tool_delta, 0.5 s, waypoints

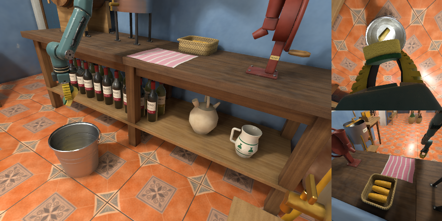R -481 460 854, 0 100 0, 50 0 -87, 44. Base. Camera 980, 3 51 86, 100 -7 0

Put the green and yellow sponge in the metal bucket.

R527486513500500500497 B500500500
